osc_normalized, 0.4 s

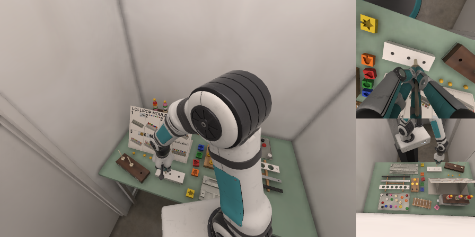R 380 197 138, 0 -1 -100, 88 47 0, 0, tips 0 -7 147, 7 -1 150, 4 8 150, -5 8 148, -7 -1 150. Base. Camera 22 177 878, 69 -10 -72, -14 -99 0

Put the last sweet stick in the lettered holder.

[0.108, 0.465, -0.010, 0.000, 0.000, 0.000, 0.98, 0.000, -0.014, 0.008, 0.000, 0.000, 0.000, 0.000, 0.000, 0.000, 0.000, 0.000, 0.000, 0.000, 0.000, 0.000, 0.000, 0.000, 0.000]
